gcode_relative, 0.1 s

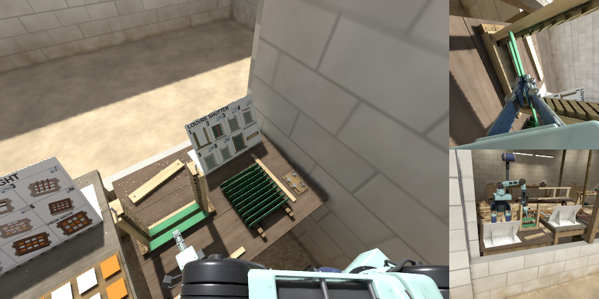R 484 314 140, 86 0 -50, 50 -1 86, 4. Base. Camera 225 285 948, 50 -34 -79, -55 -83 1

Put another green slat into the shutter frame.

G91 G1 X6.7 Y-0.5 Z-3.9 A0.0 B-0.1 C0.2 S0.0
